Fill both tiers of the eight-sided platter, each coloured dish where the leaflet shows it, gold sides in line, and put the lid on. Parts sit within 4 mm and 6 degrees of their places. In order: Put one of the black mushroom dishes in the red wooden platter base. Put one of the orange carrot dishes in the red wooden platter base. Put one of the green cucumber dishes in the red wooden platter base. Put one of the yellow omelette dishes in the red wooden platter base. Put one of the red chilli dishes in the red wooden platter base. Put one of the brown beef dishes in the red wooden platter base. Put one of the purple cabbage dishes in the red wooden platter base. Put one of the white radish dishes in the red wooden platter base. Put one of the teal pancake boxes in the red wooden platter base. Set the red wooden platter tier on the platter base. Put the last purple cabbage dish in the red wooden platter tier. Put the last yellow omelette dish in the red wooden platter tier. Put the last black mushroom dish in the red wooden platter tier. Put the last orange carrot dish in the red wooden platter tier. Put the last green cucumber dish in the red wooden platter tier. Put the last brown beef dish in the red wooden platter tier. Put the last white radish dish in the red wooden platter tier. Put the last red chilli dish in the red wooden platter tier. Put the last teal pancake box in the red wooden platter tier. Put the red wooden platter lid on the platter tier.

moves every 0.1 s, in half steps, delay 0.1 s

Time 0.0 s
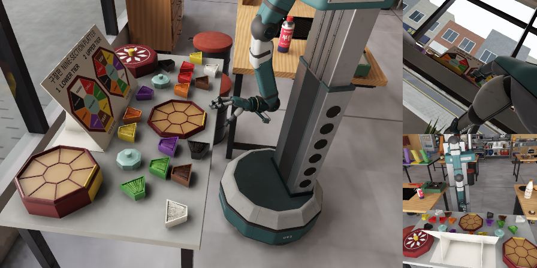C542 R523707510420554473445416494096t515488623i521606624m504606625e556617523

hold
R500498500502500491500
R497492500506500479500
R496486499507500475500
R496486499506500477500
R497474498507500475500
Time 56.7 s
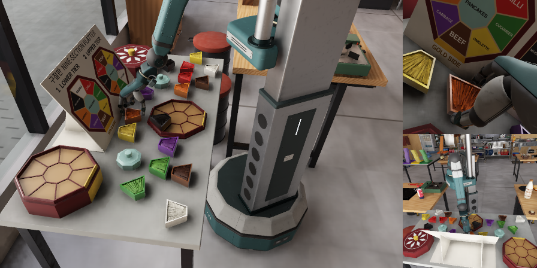C542 R438693492508598483400508497038t515510625i515582626m506545565e500560517

R500500490537438509500
R503500490536436513500
R505502491535436517500
R506502492533438523500
R508502493533438529500
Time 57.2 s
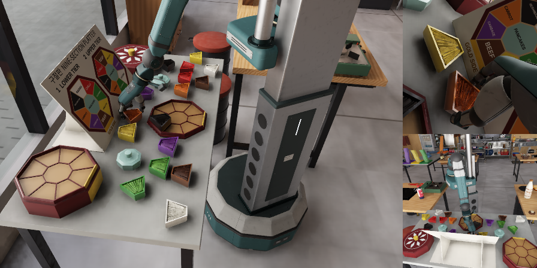C542 R437693491494597522419508441038t515510625i515582626m506545565e501561513

R509504495535438536500
R511506496535440543500
R512508497533446549500
R513508500529454554500
R510496500521468545500
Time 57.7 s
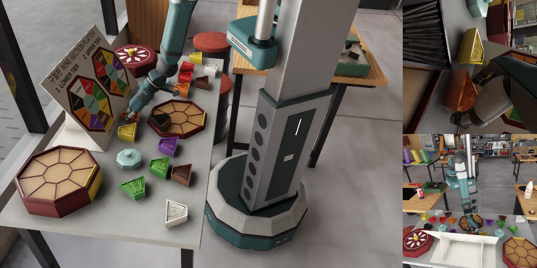C542 R438693490450580534453508412038t515511625i515582626m506545565e501563510

R504478501511484524500
R512456494503496505500
R534438483497498495500
R566430468493496489500
R595428455491494485500
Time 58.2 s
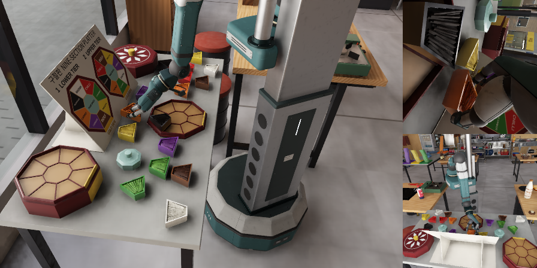C542 R441685489432566531466508406038t515511625i515582626m506545565e503559508

R614446453491494483500
R622472456491494480500
R611500466492494481500
R594520475494496485500
R564532484496498489500
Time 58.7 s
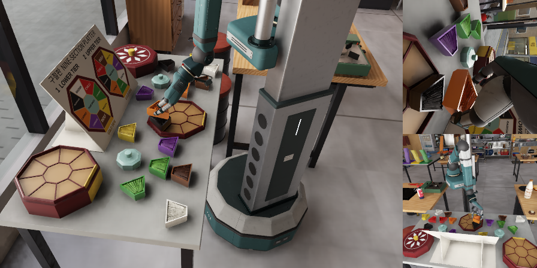C542 R469674478441577522472506404038t515511625i515582626m506545565e517542502

R532532492
R508522496
hold
R501500498500500500500
hold
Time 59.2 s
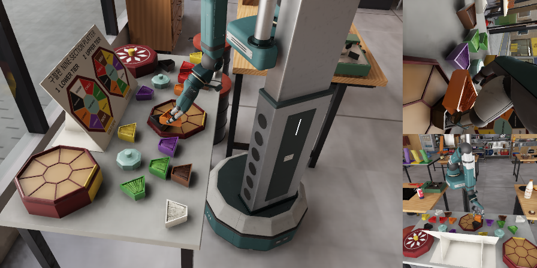C542 R477681476444581520473505404038t515511625i515582626m506545565e516546497

hold
R508502496504492501500
R512506494509488505500
R511508496508490503500
R504512498
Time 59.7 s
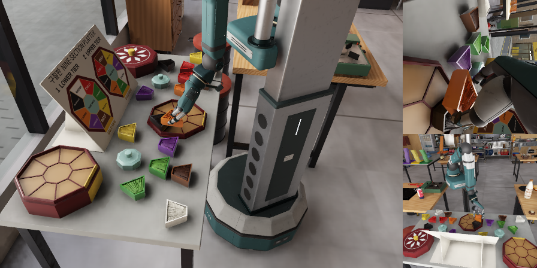C542 R479681475442579520479509403038t515511625i515582626m506545565e517547496

R500518500
R499526502
R502528501
R502530501
R502526501
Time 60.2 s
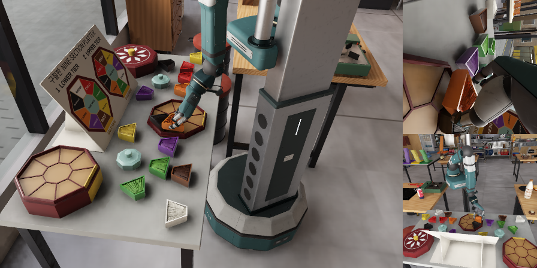C542 R479687475442579520479509403038t515511625i515582626m506545565e514554494

R500520500t499504500i501496500
R501512498t500501500i501499500
Rt500499500i500501500
Rt500497500i499504500
Rt500495500i499505500
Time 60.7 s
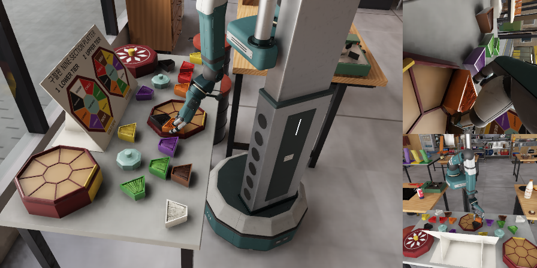C542 R479691475441579520479509403039t515509625i515583626m506545565e513556493

Rt501494500i500506500m500499504
Rt501496500m500499506
Rm500499507
Rm500500505
Rm500500503
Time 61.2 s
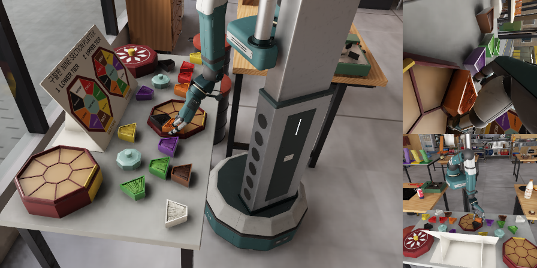C542 R479691475442579520479509403048t515504625i515589626m506544571e513556493

Rm500500502
hold
hold
R502484501
R498464503500502500500
R482446516498510496500
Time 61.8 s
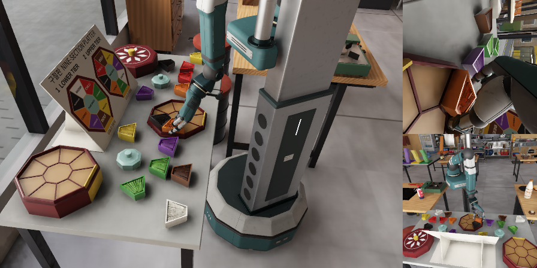C542 R479689475442579520479509403048t515503625i515589626m506544574e513555493

R462434538496522492500t499496500i500505500
R434430570490538487500
R413436599487552482500t500497500
R405458619485560480500
R407480633482564481500
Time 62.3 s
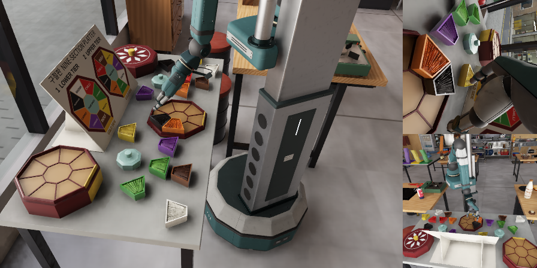C542 R463673494462587530446506416054t515500625i515594626m506544574e515538513

R416494640482564483500
R427498644482562483500
R448500620486550489500
R469500588492534494500
R484500549497516498500
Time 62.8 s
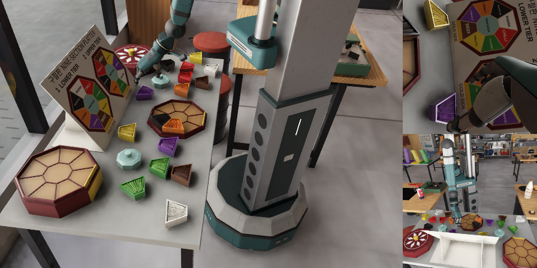C542 R448672523487595529415505447055t515500625i515594626m506544574e510538529

R494500521
hold
R500500503500500500500
R502500501
B496500506
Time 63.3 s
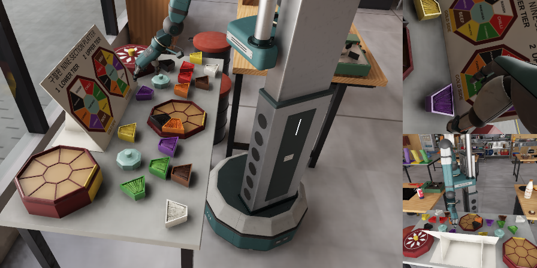C542 R447672527489595529413505451055t515500625i515594626m506544574e509538532

B488500517
B479499532
R502498494 B472499545
R501500496 B465498554
B459498563
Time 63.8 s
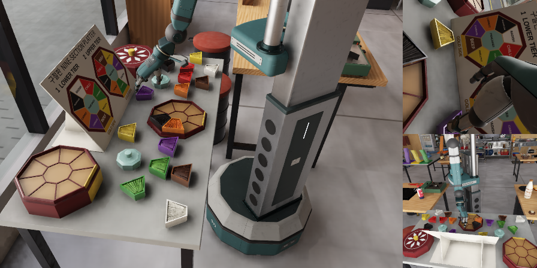C542 R452672504486595528419505442055t515500625i515594626m506544574e513538519

B454497571
R502498497 B451497576
B449496578
B449496578
B451496575
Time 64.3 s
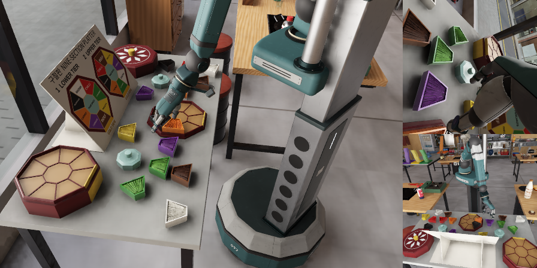C542 R476672448479595523437505422055t515500625i515594626m506544574e529538481

B454497570
B459497563
B465498555
R499500502 B471498544
R498500503 B478499532
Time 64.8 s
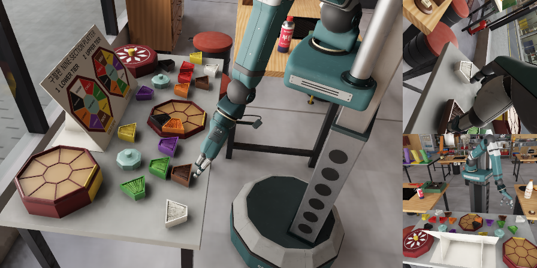C542 R510672405474595517458505409055t515500625i515594626m506544574e558538446

B487499519
B495499505
R498500503 B500499488
B501499469
R499500502 B501499453
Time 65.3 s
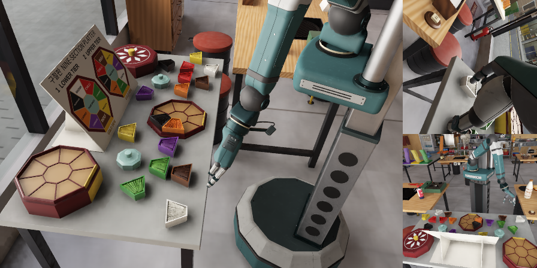C542 R513672403474595517459505409055t515500625i515594626m506544574e561538443

R499500502 B500499443
B500499440
B500499446
B500499460
B500499479
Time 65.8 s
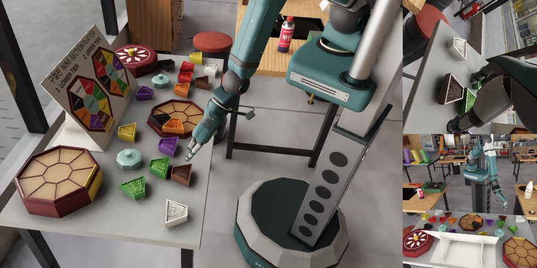C542 R500672426478595522442505419055t515500625i515594626m506544574e555538456

hold
R501500498
hold
hold
hold
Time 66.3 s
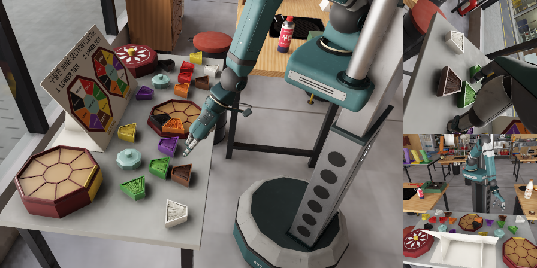C542 R499672429478595522440505420055t515500625i515594626m506544574e554538459

R470500484497508495500 B500500500
R436500465493516489500
R396506445488526483500
R371512431486534479500
R365522428486534479500
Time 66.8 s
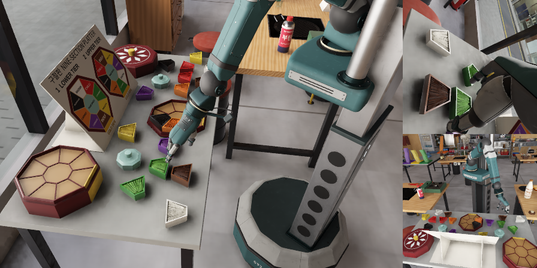C542 R483673420490598519430507429055t515500625i515594626m506544574e550544457

R371532431488532480500
R388538439490530484500
R410534449492524488500
R444524468492516494500
R476510486
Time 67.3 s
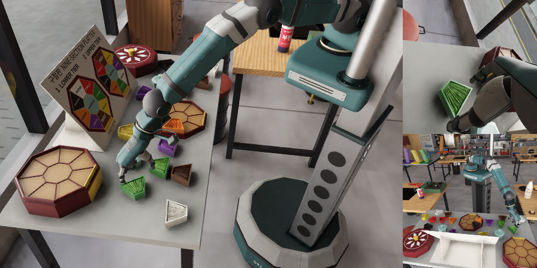C542 R454682404511599510415515449055t515500625i515594626m506544574e538579452

hold
hold
R501504498
R500518500500500500500
R500534500
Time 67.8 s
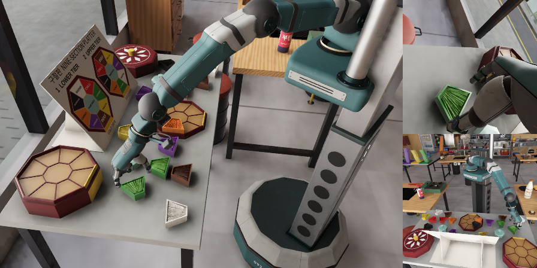C542 R454684403511599509415514450055t515500625i515594626m506544574e538582452

R500542500
R500542500
R500532500
R502522501
hold
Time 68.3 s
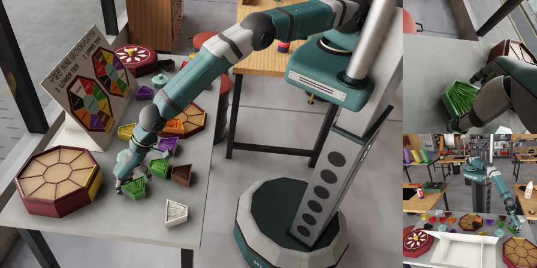C542 R454693403511599509415514450055t515500625i515594626m506544574e537590451

R500504500
hold
Rt500510500i500490500
hold
Rt500510499i500491499
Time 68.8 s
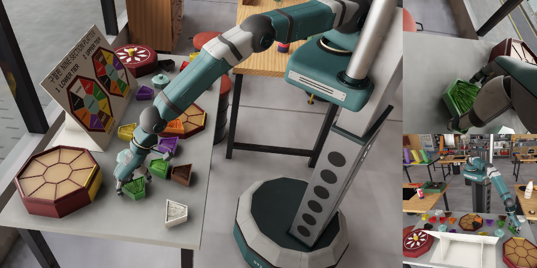C542 R454693403511599509415514450047t515504625i515589626m506544574e537591451

Rt500509499i500491499
Rt500501500i501499500
Rt500505500i501494500m500500497
Rt500510500i501489500
Rm500500497
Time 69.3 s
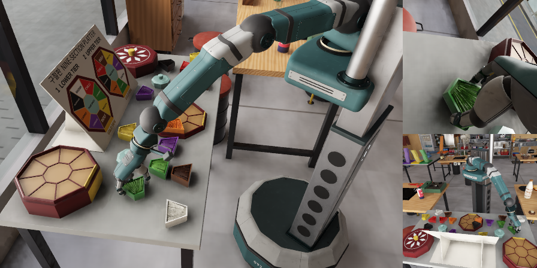C542 R454693403511599509415514450039t515510624i515583625m506544573e537591451

Rt501514499i501486499m500500497
Rt501514499m500500497
Rm500500497
Rm500500497
hold
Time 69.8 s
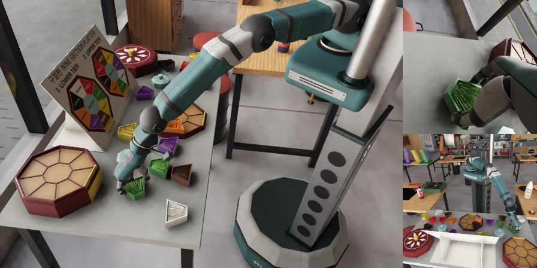C542 R454693403511599509415514450038t515511625i516582626m506544568e537591451

R501490508500502500500m500500497
R500474523500504500500
R496454553500508500500m500500497
R493436592500512500500
R495426629500518500500
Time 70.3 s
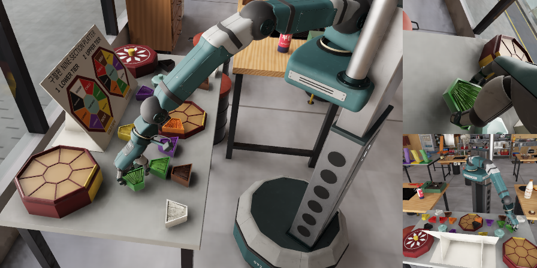C542 R453687411511599509413513453037t516511625i516582626m506544564e536583454

R501422656500522500500m500501499
R509436668501524498500
R518458673501526498500
R528480670501526498500
R535492668501526498500
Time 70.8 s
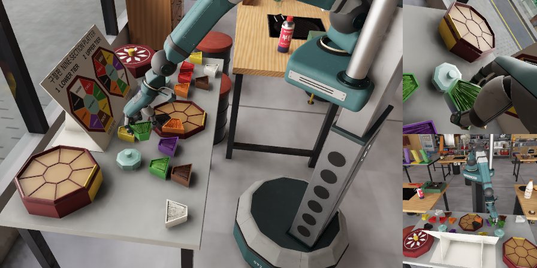C542 R456672451512599506405513473038t516511625i516582626m506545563e537556472

R544500663501526498500
R552502656501526498500
R561508648501524498500
R566520642501524498500
R566534629501524498500
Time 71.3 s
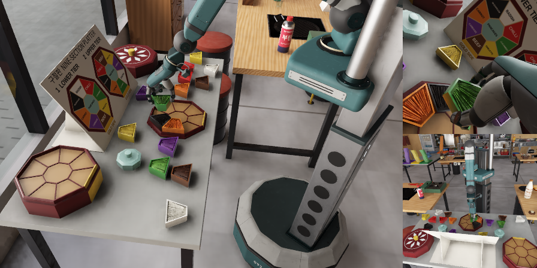C542 R470673493513599504401513498037t516511625i516582626m506545563e541544494

R562546611501522498500
R552546582501516498500
R534540553501510498500
R519526531
hold
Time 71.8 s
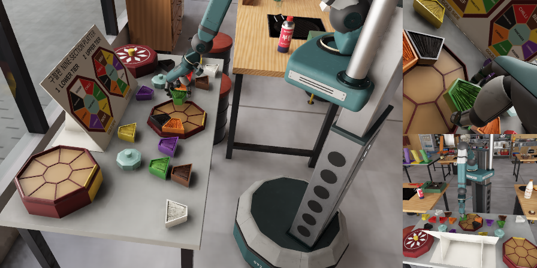C542 R481683510514599502402514510037t516511625i516582626m506545563e540547503

R503502505
hold
hold
hold
R500508500500502503500
R501516498499502504500
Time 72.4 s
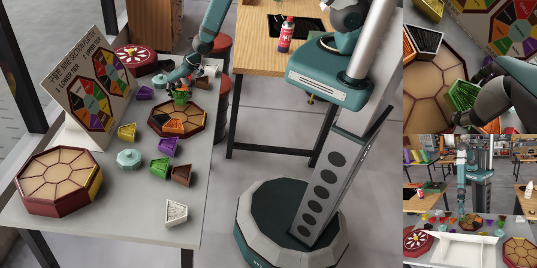C542 R482684512514599503402514510037t516511625i516582626m506545563e540548505

R502524497
R501526498
R500526500t502513499
R500522500t502510499i500490499
Rt500503500i500497500
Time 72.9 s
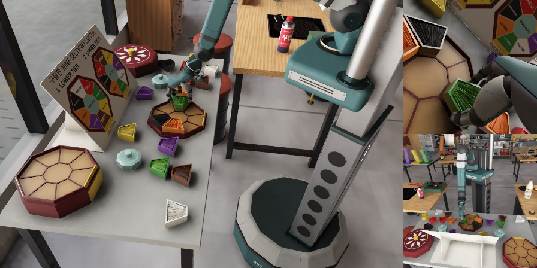C542 R482691511513599502401513511037t516511625i516582626m506545563e537552505

Rt499499500i500501500
Rt499497500i500503500
R502502501t499495500i500505500
Rt499494500i500506500m500499505
Ri500504500m500498507
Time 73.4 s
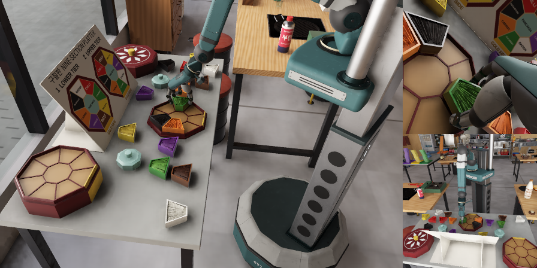C542 R482692511513599502401512511044t516507625i515586626m506545563e536554505

Rt500498500m500498508
Rm500500506
Rm500501505
hold
hold
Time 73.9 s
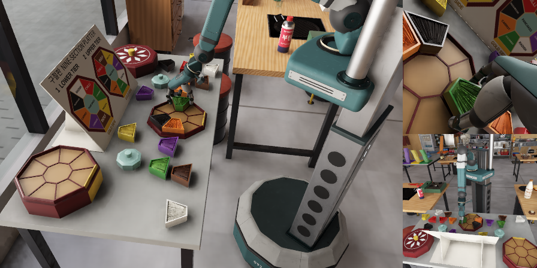C542 R482692511513599502401512511048t515504625i515589626m506543574e536554505

R500486500
R499470502
R498458509502500501500
R495458522503498502500
R489470552507498501500
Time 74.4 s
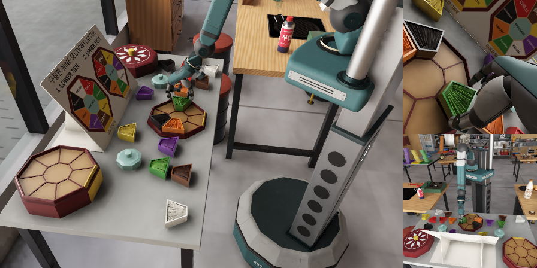C542 R482685512512599503401512511048t515504625i515589626m506544574e539550505

R483486586511496499500t500497500i500504500
R484496620516496500500
R489498642520496501500
R499498655521494499500
R507498661522494497500
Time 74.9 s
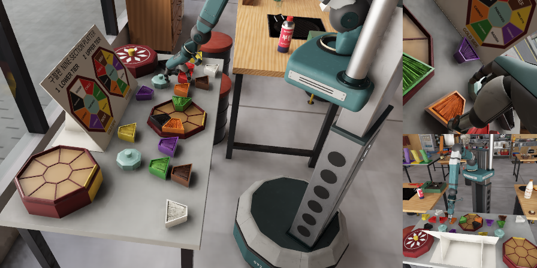C542 R478682544512598518401511509052t515501625i515593626m506544574e542551520

R517498665522496497500
R528500663524496496500
R540502665522496495500
R548502664523496493500
R553502652521496493500
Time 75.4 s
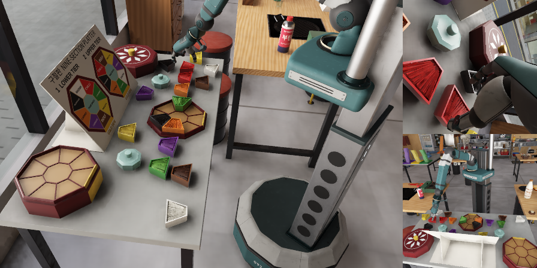C542 R484682583515592535401513508052t515501625i515593626m506544574e547556535

R555502633518498494500
R544502596512498494500
R529500559508498496500
R516500528
R507500511503500500500
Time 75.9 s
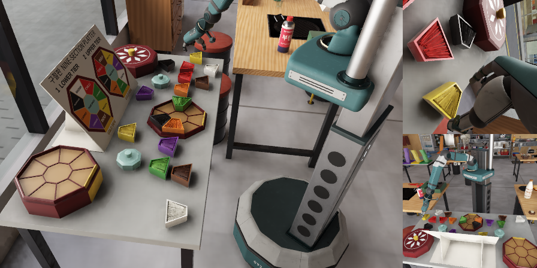C542 R495682609519587546402517508052t515501625i515593626m506544574e554562547

hold
hold
R500518500
R500536500
R500544500
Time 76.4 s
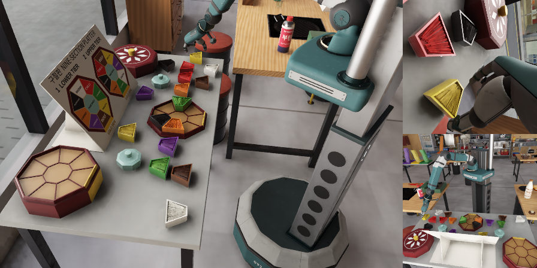C542 R495685609519586547402517508052t515501625i515593626m506544574e554563548

R498542499
R498532499
R501522498
R501512498
hold
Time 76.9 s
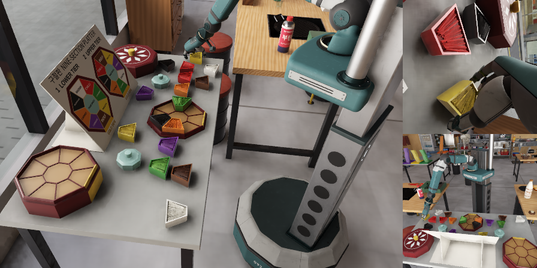C542 R495694609519586547402517508052t515501625i515593626m506544574e552571549

hold
Rt500505500i500495500
Rt500511500i500489500
Rt500511500i500489500
Rt500510500i500490500
Rt500499500i500500499
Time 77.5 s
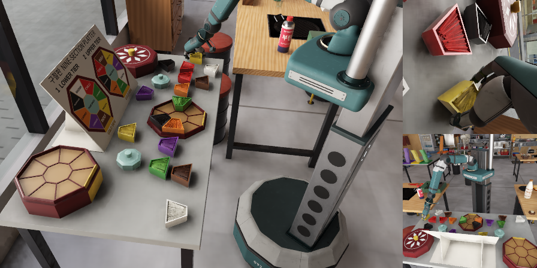C542 R495694609519586547402517508040t515510625i515584626m506544574e552571549

Rt500503500i500496500m500500497
hold
Rt500507499i501493500m500500497
Rm500500497
Rm500500497
Rm500500497
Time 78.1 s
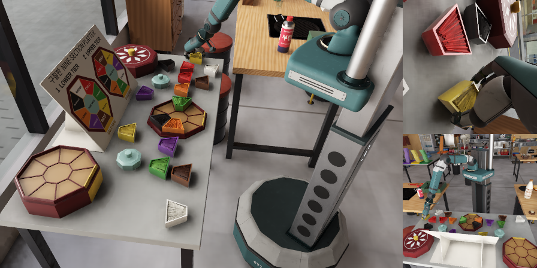C542 R495694609519586547402517508038t515511624i515583626m506544570e552571549

R500496500m500500497
R500482500m500500497
R498464496
R492446478500496500500m500501498
R483438453500492500500
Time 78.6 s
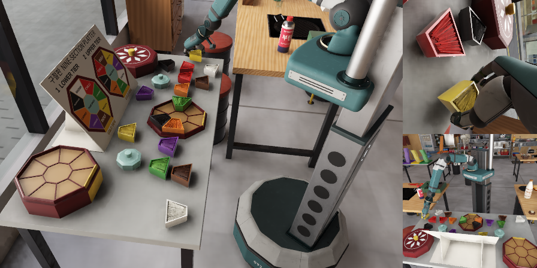C542 R495689608518586547402517507038t515511624i516583626m506544566e553568548

R470442412498486499500
R462454375498480499500
R463474345497476500500
R468490329497472500500
R477498320497470500500
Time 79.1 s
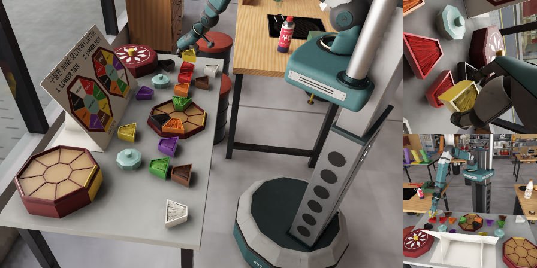C542 R486677579510587549402517491038t515511624i516583626m506545565e550552535

R487500321497470500500
R500500324497470500500
R509500328498470499500
R520502334498470499500
R530504340497472498500
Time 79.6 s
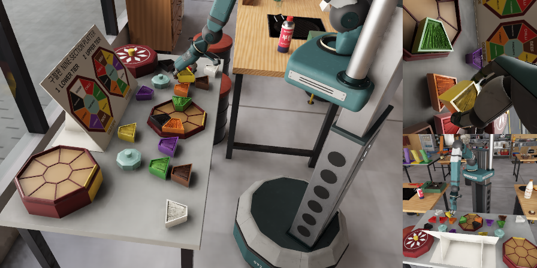C542 R485677535497587549408517464038t515511624i516583626m506545565e545544515

R538510356496474499500
R538516379497476500500
R529518413498482499500
R518518445498490499500
R508510473
